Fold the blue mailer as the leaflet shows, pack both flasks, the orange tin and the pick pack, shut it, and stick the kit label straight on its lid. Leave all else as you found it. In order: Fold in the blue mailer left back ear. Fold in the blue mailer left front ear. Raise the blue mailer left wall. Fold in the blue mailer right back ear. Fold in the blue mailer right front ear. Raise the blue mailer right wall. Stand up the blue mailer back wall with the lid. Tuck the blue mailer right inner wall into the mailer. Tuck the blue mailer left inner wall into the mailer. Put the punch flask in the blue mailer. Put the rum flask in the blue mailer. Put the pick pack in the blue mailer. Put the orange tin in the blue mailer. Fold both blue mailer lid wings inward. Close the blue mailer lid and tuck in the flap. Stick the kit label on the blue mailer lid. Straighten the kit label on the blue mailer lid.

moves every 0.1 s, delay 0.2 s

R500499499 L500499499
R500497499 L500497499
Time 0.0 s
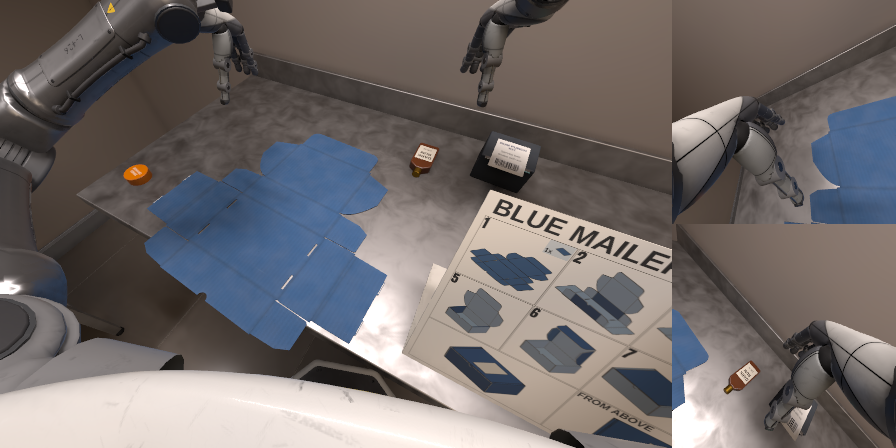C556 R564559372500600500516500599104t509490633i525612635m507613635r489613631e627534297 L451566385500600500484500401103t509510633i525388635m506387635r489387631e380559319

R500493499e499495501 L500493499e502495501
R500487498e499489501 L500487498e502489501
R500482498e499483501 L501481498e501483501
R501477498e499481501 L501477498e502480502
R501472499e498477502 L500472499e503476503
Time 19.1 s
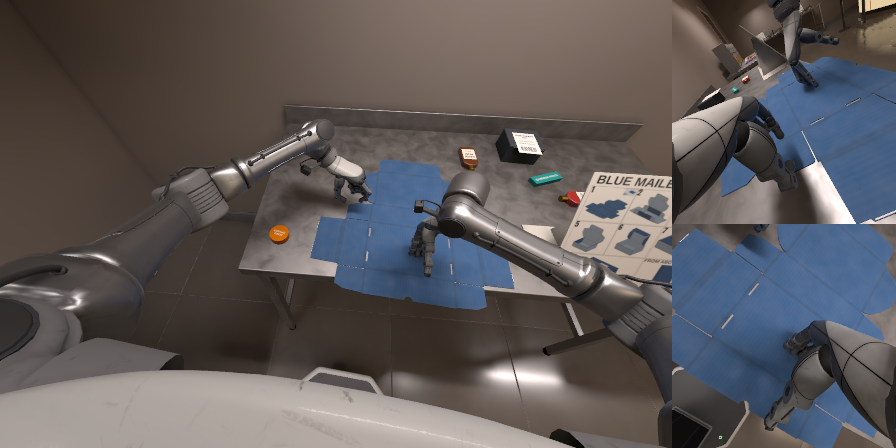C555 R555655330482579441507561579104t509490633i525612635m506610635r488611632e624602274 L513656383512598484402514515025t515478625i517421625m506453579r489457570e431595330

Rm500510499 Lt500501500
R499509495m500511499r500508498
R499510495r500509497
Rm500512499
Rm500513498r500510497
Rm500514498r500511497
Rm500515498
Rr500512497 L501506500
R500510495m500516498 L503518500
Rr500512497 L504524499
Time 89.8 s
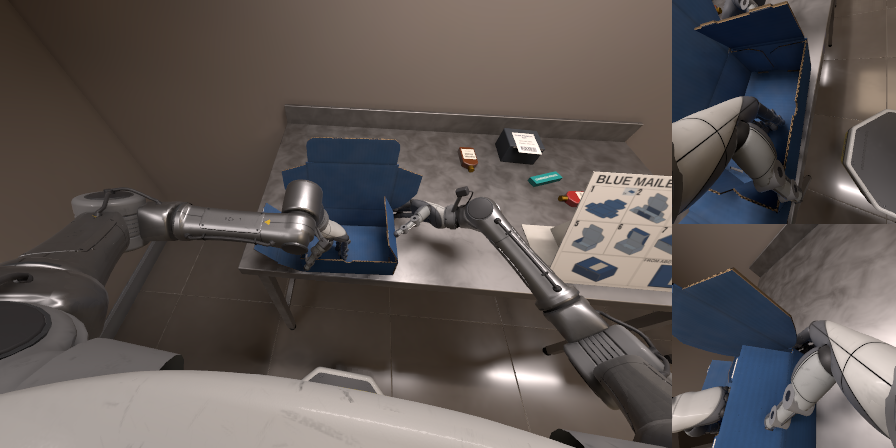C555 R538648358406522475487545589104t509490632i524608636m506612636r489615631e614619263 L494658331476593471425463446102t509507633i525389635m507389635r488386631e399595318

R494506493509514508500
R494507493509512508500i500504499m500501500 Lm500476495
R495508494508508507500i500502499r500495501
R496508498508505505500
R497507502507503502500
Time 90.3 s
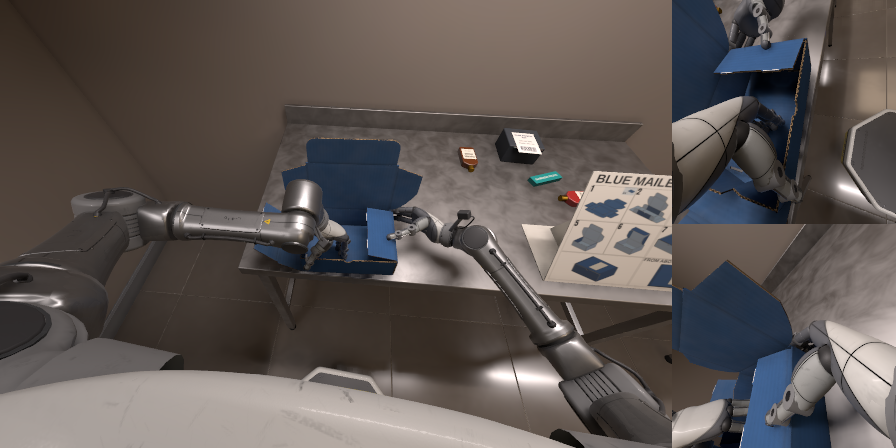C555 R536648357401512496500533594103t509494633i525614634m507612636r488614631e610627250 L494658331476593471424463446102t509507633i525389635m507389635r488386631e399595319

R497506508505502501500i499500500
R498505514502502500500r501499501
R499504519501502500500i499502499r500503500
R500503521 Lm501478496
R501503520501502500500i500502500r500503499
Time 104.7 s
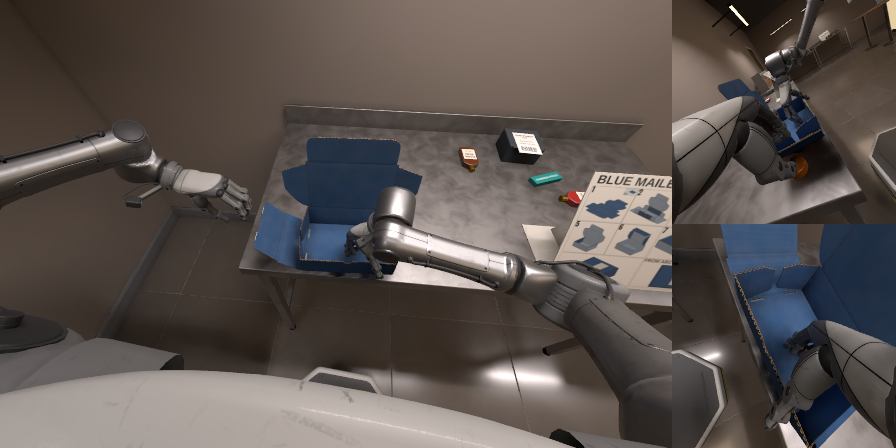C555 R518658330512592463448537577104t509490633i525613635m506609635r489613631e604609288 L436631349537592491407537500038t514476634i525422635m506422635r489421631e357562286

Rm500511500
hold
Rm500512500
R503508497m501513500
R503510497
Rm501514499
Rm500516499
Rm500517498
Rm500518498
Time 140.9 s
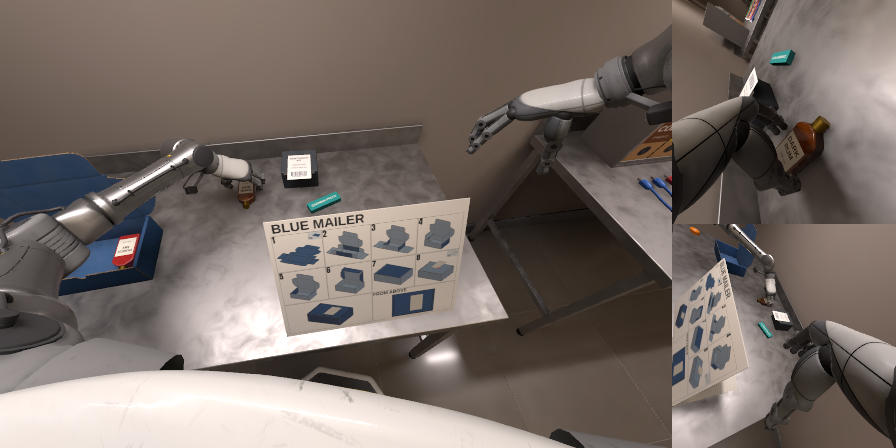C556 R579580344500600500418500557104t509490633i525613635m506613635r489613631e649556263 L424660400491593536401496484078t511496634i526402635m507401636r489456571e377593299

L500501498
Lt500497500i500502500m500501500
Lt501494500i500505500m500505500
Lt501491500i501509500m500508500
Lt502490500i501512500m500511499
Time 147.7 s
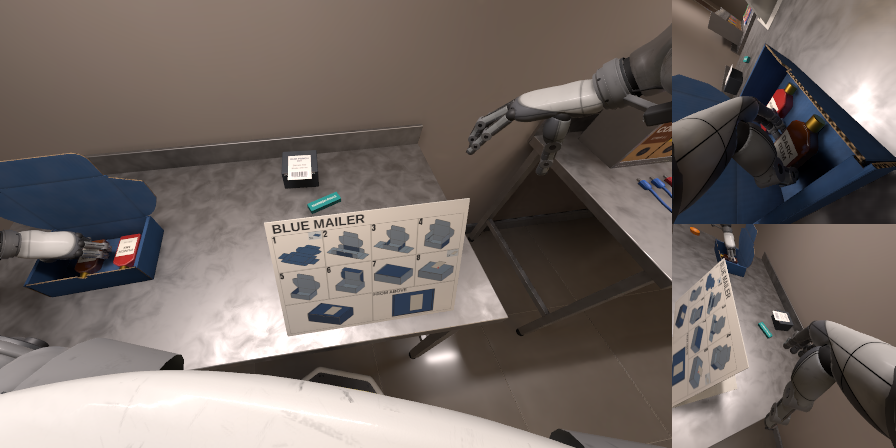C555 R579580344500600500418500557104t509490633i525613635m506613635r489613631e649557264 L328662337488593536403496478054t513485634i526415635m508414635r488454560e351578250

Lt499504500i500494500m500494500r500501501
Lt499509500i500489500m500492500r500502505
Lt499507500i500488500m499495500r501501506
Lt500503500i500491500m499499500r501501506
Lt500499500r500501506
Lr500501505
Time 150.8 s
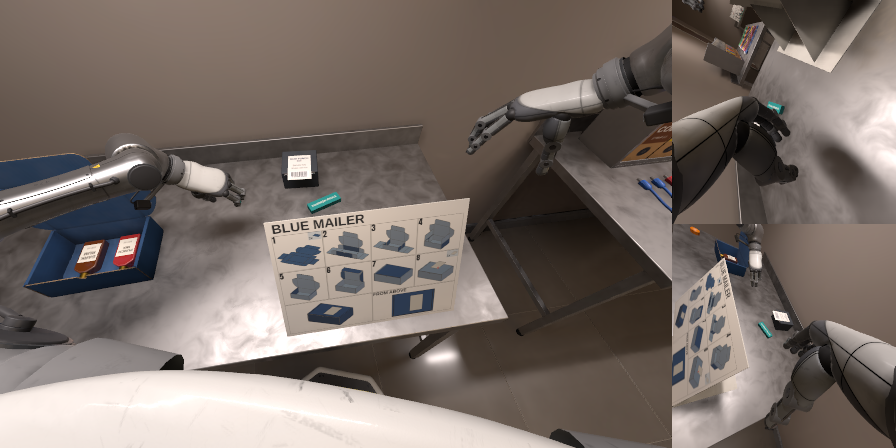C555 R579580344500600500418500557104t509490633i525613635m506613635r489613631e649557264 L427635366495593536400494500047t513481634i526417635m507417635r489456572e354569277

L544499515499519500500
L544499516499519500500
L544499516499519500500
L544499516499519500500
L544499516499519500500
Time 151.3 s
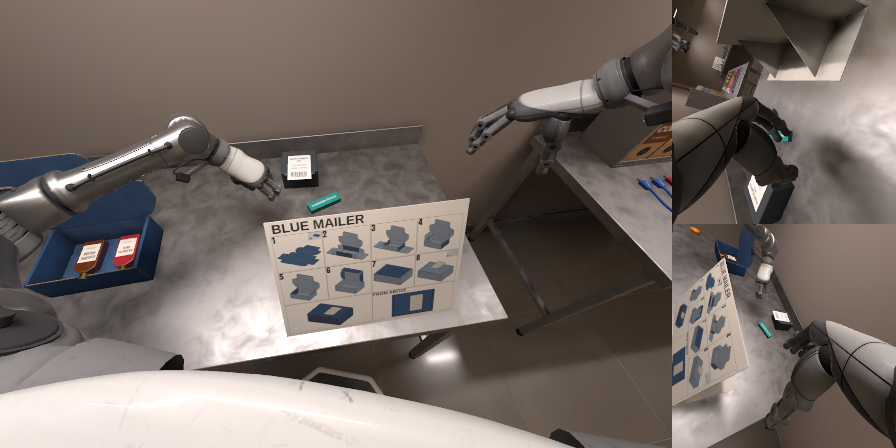C555 R579580344500600500418500557104t509490633i525613635m506613635r489613631e649557263 L450635374508594534407495536047t513481634i526417635m507417635r489456572e369579298

L544499516499520500500
L543499516499520501500
L543500516499519501500
L544500517499519501500
L544499517499519500500
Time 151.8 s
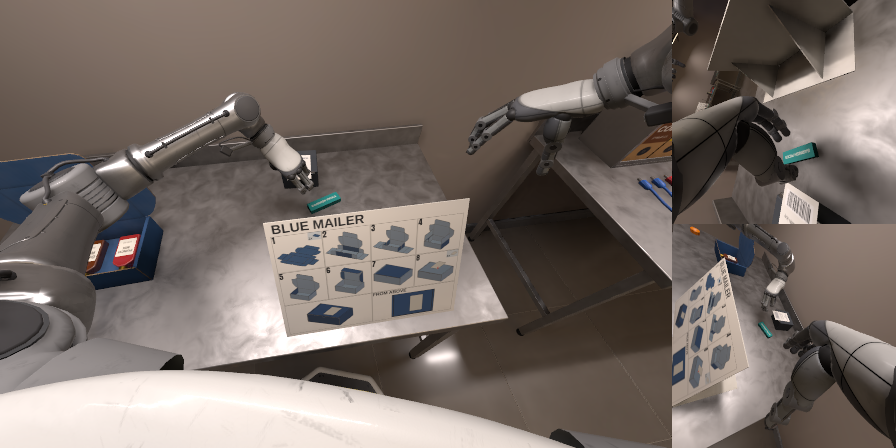C556 R579580344500600500418500557104t509490633i525613635m506613635r489613631e649557263 L474636383518595527426495567047t513481634i526417635m507417635r489456572e391584319

L544499516500519500500
L532499511500514501500
L514499504500506501500
hold
hold
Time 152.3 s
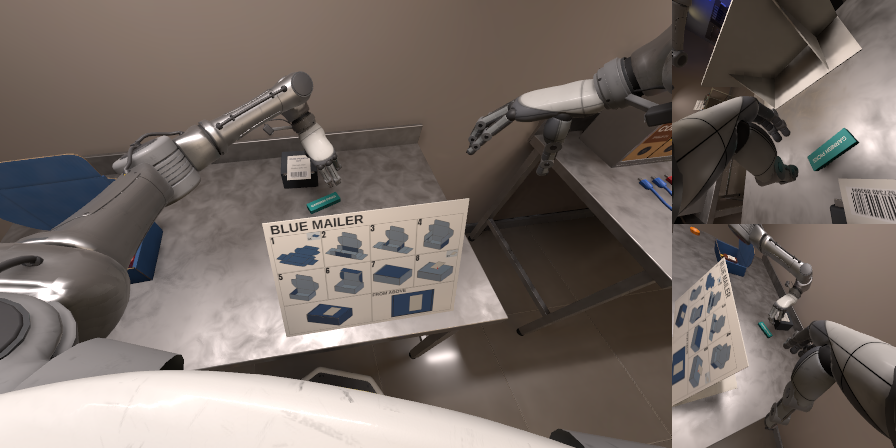C556 R579580343500600500418500557104t509490633i525613635m506613635r489613631e648557263 L494636390525595518449497586047t513481634i526417635m507417635r489456572e420581334

hold
L500499499
L500504499
L500523499500501500500
L498543499500502500500
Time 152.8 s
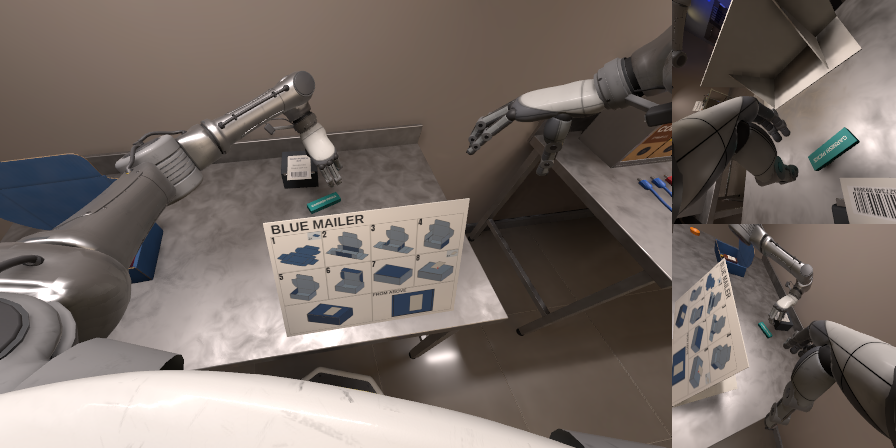C556 R579580344500600500418500557104t509490633i525613635m506613635r489613631e649557263 L494636391525595519449497586047t513481634i526417635m507417635r489456572e422581334

L498552498
L499550498e521515496
L499539498
L498526498
L499512498
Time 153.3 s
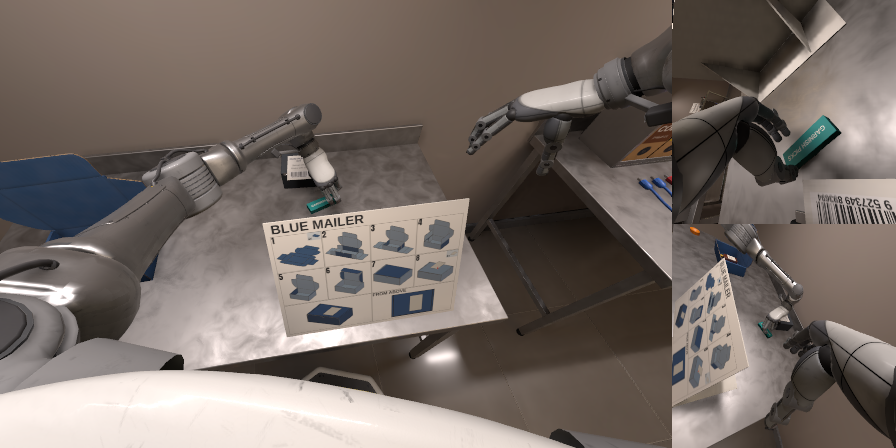C556 R579580343500600500418500557104t509490633i525613635m506613635r489613631e649557263 L494659390525595517451497587047t513481634i526417635m507417635r489456572e429588332

hold
hold
Lt500497500i500501500m500502500
Lt501494500i500505500m500505500
Lt501491500i500508500m500508500
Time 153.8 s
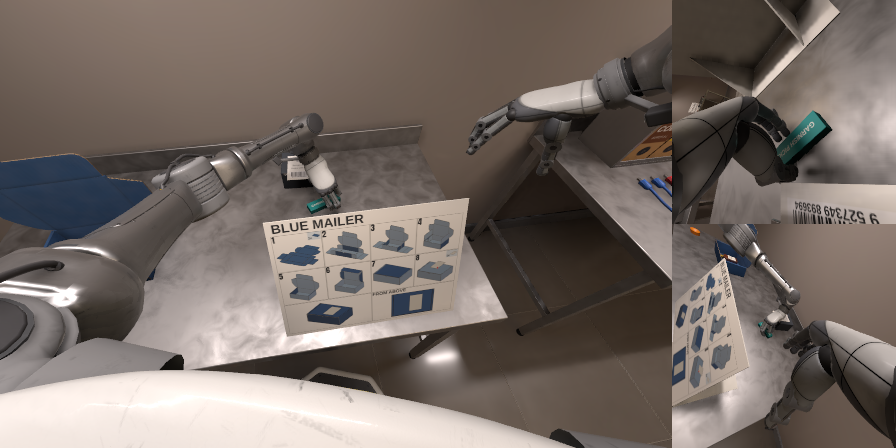C555 R579580344500600500418500557104t509490633i525613635m506613635r489613631e649557263 L494663391525595518451497587047t513481634i525418635m507417635r489456572e432590332

Lt502490500i500511500m500510500
Lt501496500i500511500m500505500
Lt500501500i500504500m500499500
Lt501490497m500504498r500500499
Lt503473492i499509497m500512496r500500497
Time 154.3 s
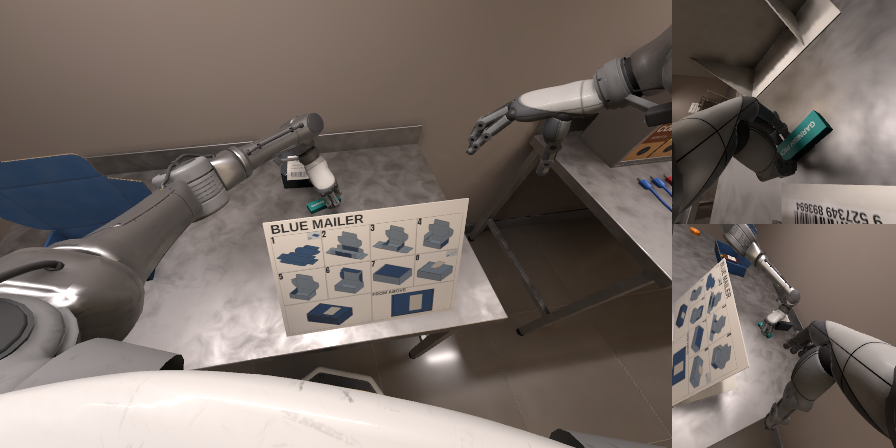C555 R579580344500600500418500557104t509490633i525613635m506613635r489613631e648557263 L494663391525595518451497587031t515474635i525426636m507426636r489456572e432590332

Lt505460483i498518494m499520492
Lt505460482i498521493m499521491r500500497
Lt504461483m499522491r500500497
Lt504461483r500500497
Lt504462483r500500497
Lt504461483r500499497
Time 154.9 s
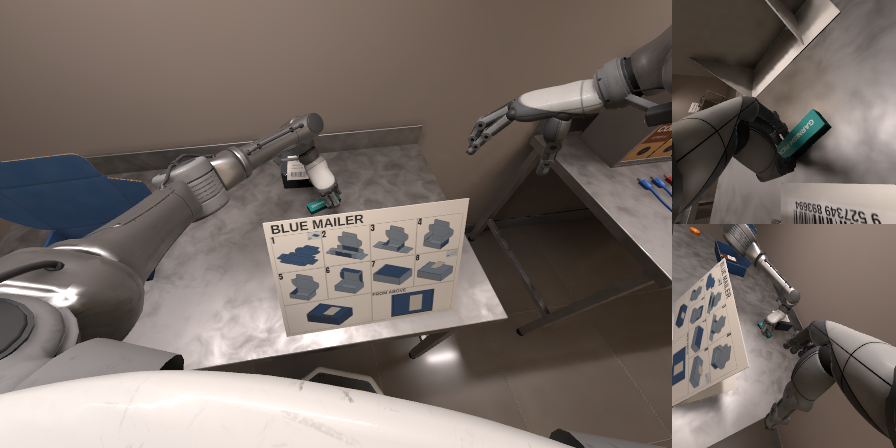C555 R579580344500600500418500557104t509490633i525613635m506613635r489613631e649557263 L494663391525595518451497587027t515469633i525426635m507426635r489456567e432590332

Lt504461482r500499497
L498496499t504461482r500499497
L498476499t504461482r500499497
L499455499t503465485i498519494m499520492
L496444498501499500500t502471490i498516496m499517494r500499498
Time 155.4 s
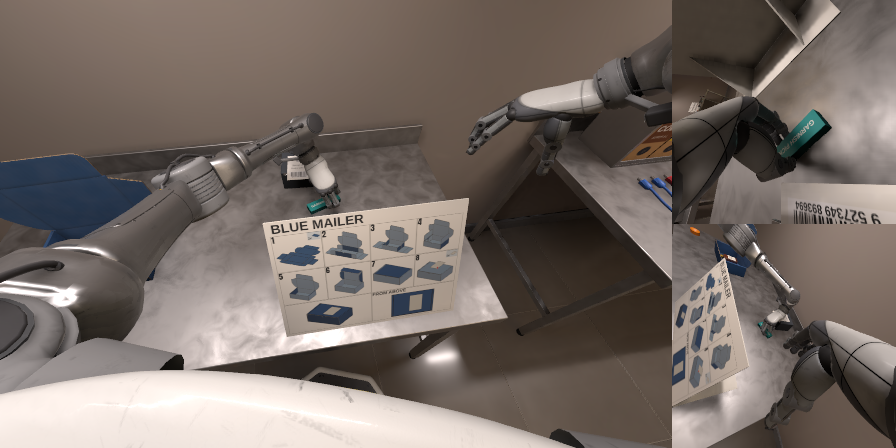C556 R579580344500600500418500557104t509490633i525613635m506613635r489613631e648557263 L494663391525595518451497587027t515469633i526426635m507426635r489455563e432590332

L492447496500497500500t503467487i498518495m499519493r500499499
L484457494500491500500t504463484i497520494m498521491e467485497
L475470490499484499500t504461482i497520493m498522490
L467483487499481499500t504461483
L463492486499481499500t504461483m499521491
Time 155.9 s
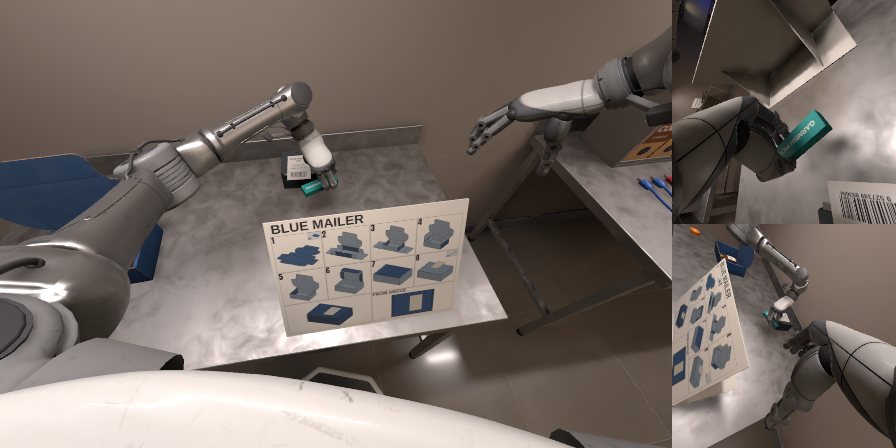C556 R579580343500600500418500557104t509490633i525613635m506613635r489613631e648557263 L491639390523595521445495584027t515470634i526426635m507426635r489454560e417583332

L462497486500481499500t504461483
L462499486500481499500t504461483
L463499485500482500500t504461483
L463499485499482500500t504461483
L463500486499481500500t504461483
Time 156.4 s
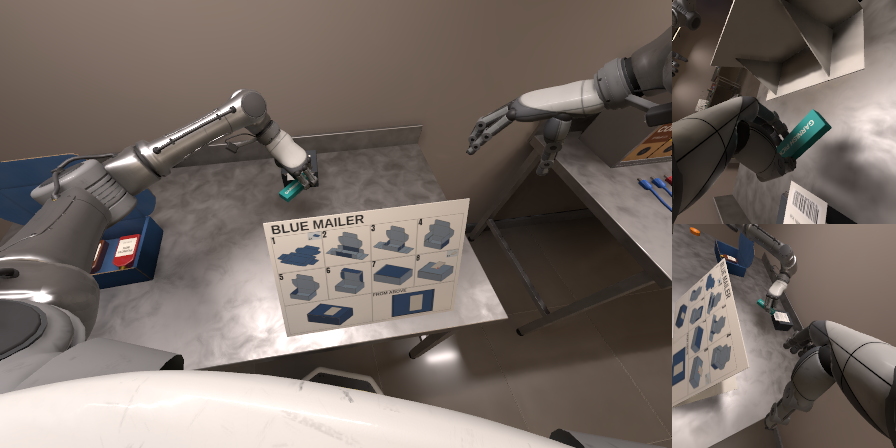C556 R579580344500600500418500557104t509490633i525613635m506613635r489613631e649557263 L472635383515595527420496560027t515470634i525426635m506427635r489454560e392584319

L462500486500481499500t504461483
L463499486500481499500t504461483e467490469
L463499485500481500500t503461483
L463499486500482500500t503461483
L463500486500482500500t503461483
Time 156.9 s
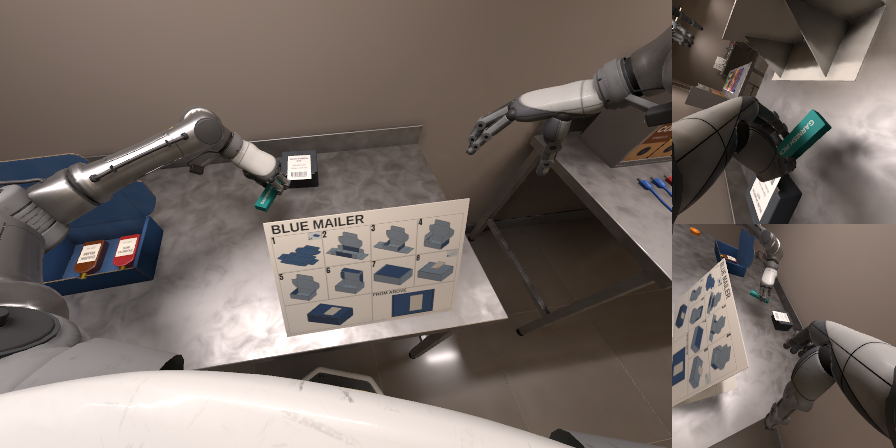C556 R579580344500600500418500557104t509490633i525613635m506613635r489613631e649557263 L453635376506595531404497529027t515470634i525426635m506427635r489454560e373581303

L464500486500481500500t503461483
L464500486500481500500t503461483
L463499486500481500500t503461483
L461499486500483500500t503461483
L457499484501490501500t503461483
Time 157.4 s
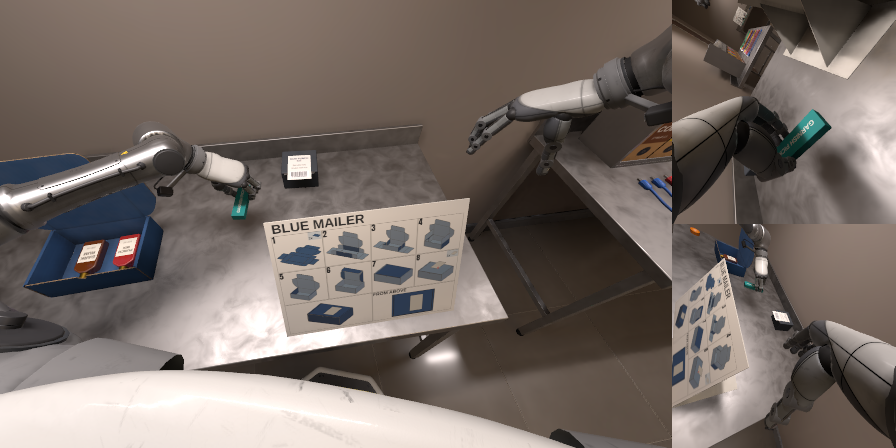C555 R579580344500600500418500557104t509490633i525613635m506613635r489613631e649557263 L433634369495595530400497495027t515470634i525426635m506427635r489454560e359573286

L451500482t503461483
L448500481500499500500t502461483
L448499481t502465486i499518494m500519492
L449499482t502461483i498521493m500521491
L449499482t502461483
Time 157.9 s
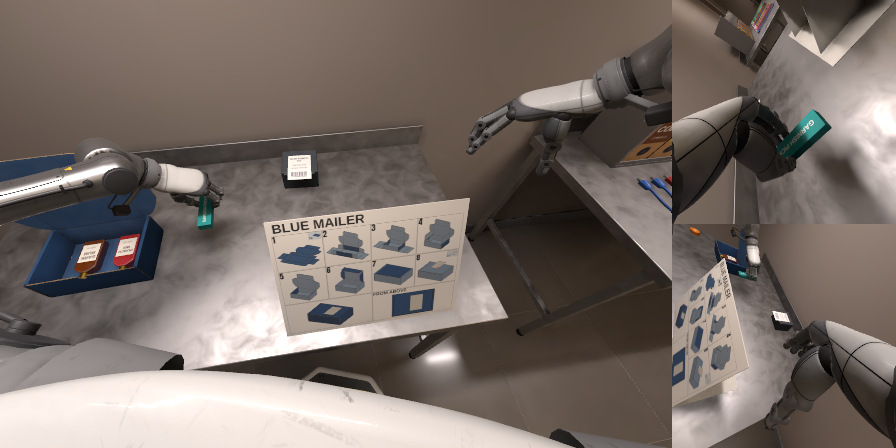C555 R579580344500600500418500557104t509490633i525613635m506613635r489613631e649557263 L409635361490595530402497478027t515470634i525426635m506427635r489454560e350557270

L449500481t502461483i498520493
L448500481t502461483
L448499481t502461483
L448499480t502461483
L448500480t502461483
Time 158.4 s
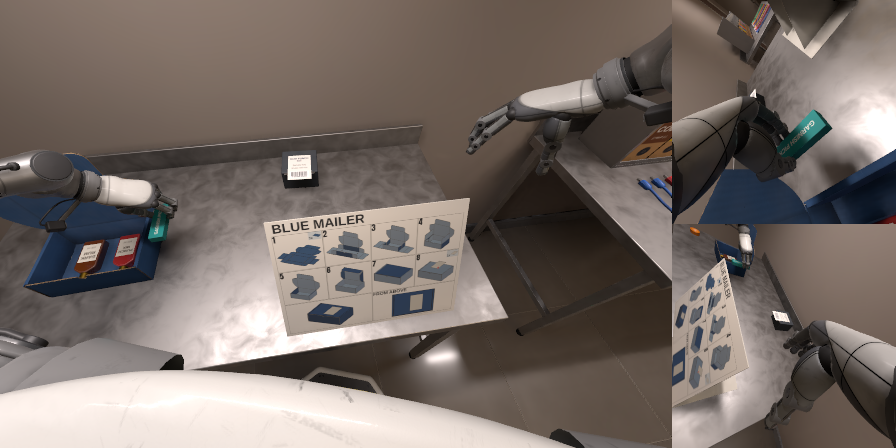C555 R579580344500600500418500557104t509490633i525613635m506613635r489613631e649557264 L382635352490595530403497478027t515470634i526427635m507427635r489454560e348542260

L450504481t502461483
L454514483t502461483e498521489
Re499500502 L463527485t502461483e499530495
L478540491t502461483e501538501
L492545495t502461483
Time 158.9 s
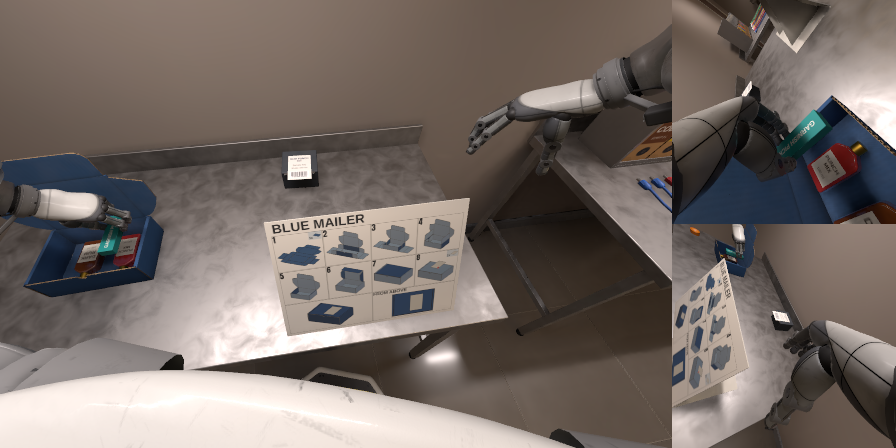C555 R579580344500600500418500557104t509490633i525613635m506613635r489613631e649557264 L355637343490595530402497478027t515470634i526427635m507427635r489454560e347546251

L500536498t502461483
L502524498t502461483
L502511499t502461483
Lt502461483
Lt501465485i498517494m499519492
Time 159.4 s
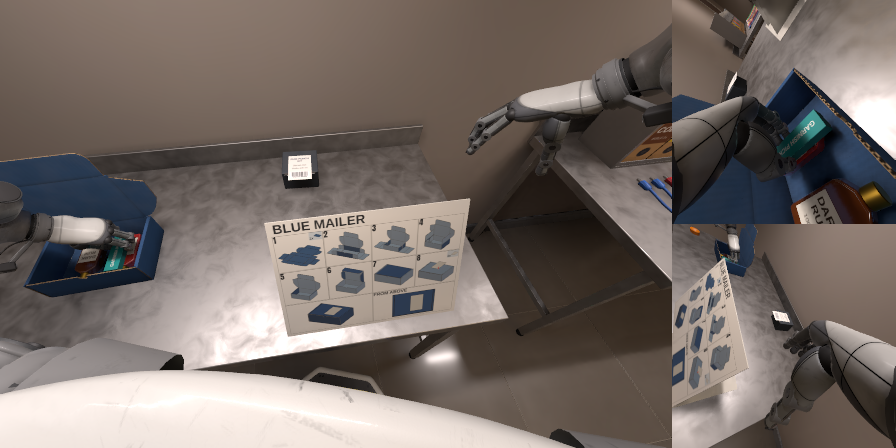C555 R579581344500600500418500557104t509490633i525613635m506613635r489613631e649557263 L350656341491595529402497478027t515470634i526427635m507427635r489454560e348563251

Lt502461483i497519494m499521491
L500499499t502461483
Lt502461483
Lt502461483
Lt502461483
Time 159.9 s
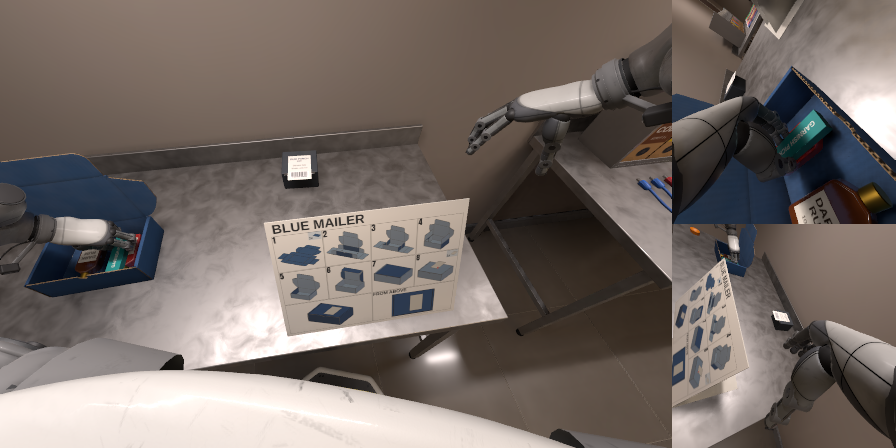C555 R579581344500600500418500557104t509490633i525613635m506613635r489613631e649557264 L349656341490595530402497478027t515470634i525427635m508427635r489454560e348564251

Lt501468487i498516495m498517493
Lt500487497i499506499m499507498
Lt500501500i500499500m501500500
Lm501499500
Li500499500
Lt500499500i500499500m500499500
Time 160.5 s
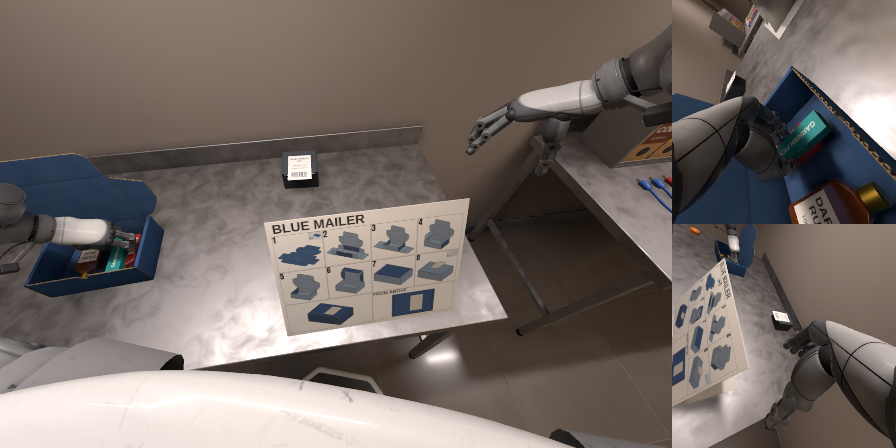C555 R579580344500600500418500557104t509490633i525613635m506613635r489613631e649557264 L349656341490595529402497478030t515473634i525426635m508426635r489454560e348564251

Lt500501500i500497500m500498500
Lt499506499i500492500m500493500r500501503
Lt499508499i501489500m499493500r500502506
Lt499506500i501489501m499495500r500503507
L501497499t500502501i501491501m499500500r500502507
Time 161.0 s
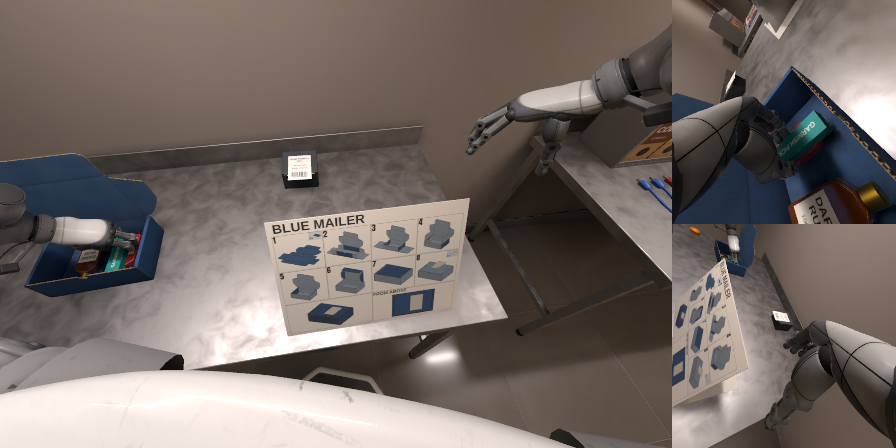C555 R579580344500600500418500557104t509490633i525613635m506613635r489613631e649557264 L349657341490595529403497478039t514476634i525421635m508421635r489454561e348564251

L501480499r500501505
L501459499i500498500m500501500r500500504
L501445498i500504500e496453497
Re499501502 L501446498i500506500e499454499
L502464499i500507500
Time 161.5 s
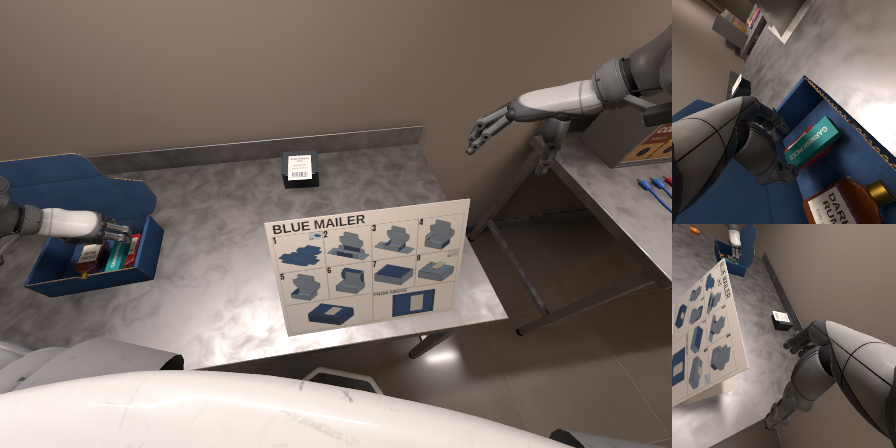C555 R579580344500600500418500557104t509490633i525613635m506613635r489613631e649557263 L350646341490595530403496478049t513480634i526411636m507419635r489457571e347557250

L501485499
hold
hold
hold
B499503502
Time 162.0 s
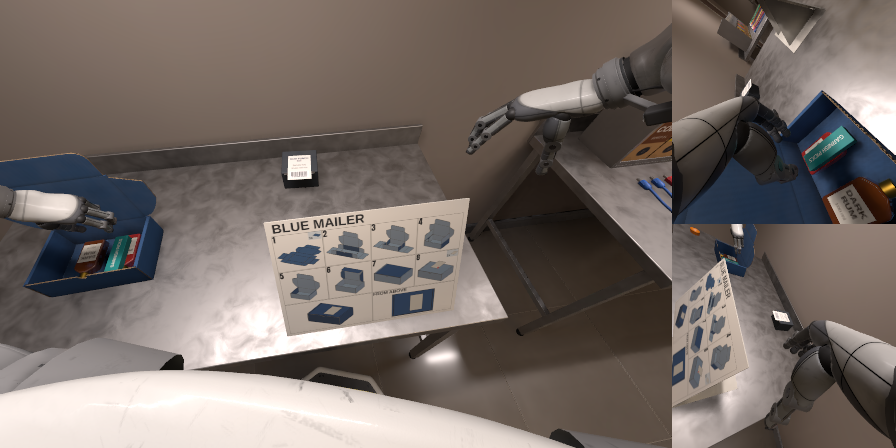C555 R579580344500600500418500557104t509490633i525613635m506613635r489613631e649557264 L349634341490595529403496478045t514480634i526419636m507419635r489457571e347544249

B496510504
L500499499 B493518507
B491526511
B488533515
B485540517
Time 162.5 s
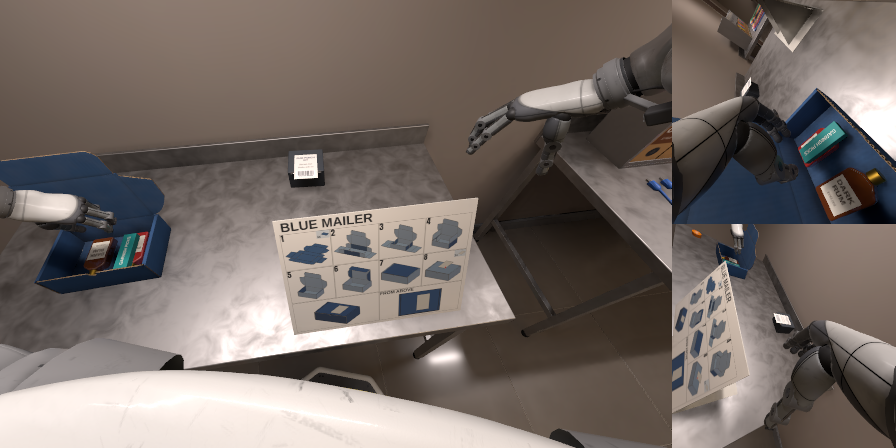C555 R579581344499600500418500557104t509490633i525613635m506613635r489613631e649557263 L349633341489595529403496478045t514480634i526419636m507419635r489457571e347544249

B482546519
B481552522
B478557525
B477560526
B475564528
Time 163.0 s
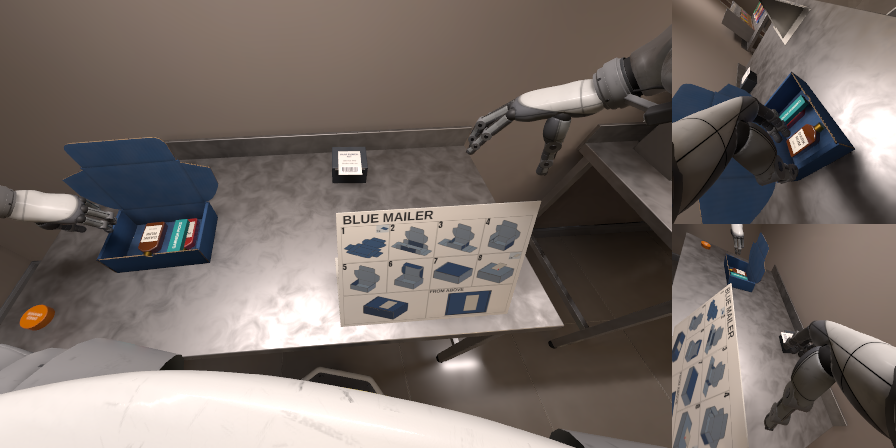C555 R579580344500600500418500557104t509490633i525613635m506613635r489613631e652557263 L349633341490595529403496478045t514480634i526419636m507419635r489457571e349544251

B474567529
B473568530
B473568530
B474568529
B475567529
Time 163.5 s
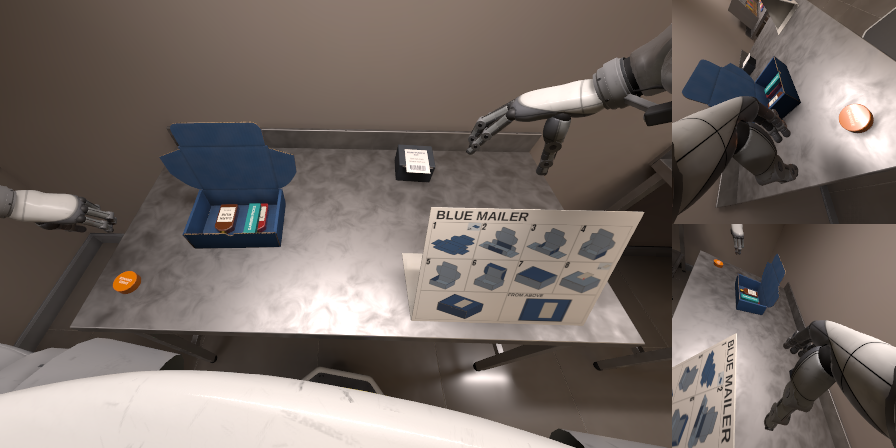C555 R579580344500600500418500557104t509490633i525613635m506613635r489613631e654557262 L350634341490595529403497478045t514480634i526419636m507419635r489457571e351544251

B475565528
B476562527
B478558525
B480553523
B482547520
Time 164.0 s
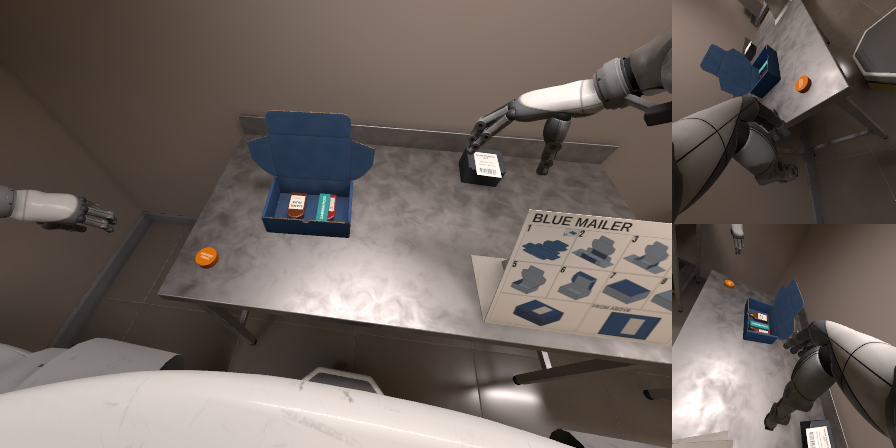C555 R580580344500600500418500557104t509490633i525613635m506613635r489613631e654557263 L350634341490595529402497478045t514480634i526419636m507419635r489457571e351544251

B484541518
B487534515
B490528512
B493520508
B496512505
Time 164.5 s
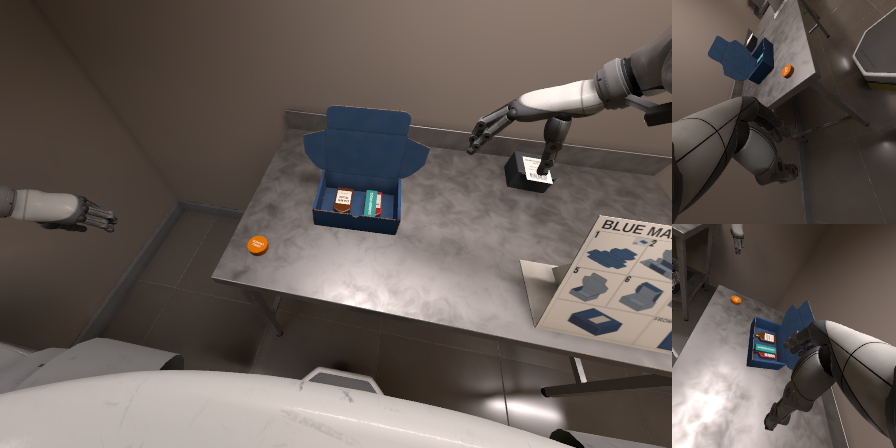C555 R580580344500600500418500557104t509490633i525613635m506613635r489613631e652557263 L350634341490595529402497478045t514480634i526419636m507419635r489457571e349544250

hold
hold
hold
hold
hold
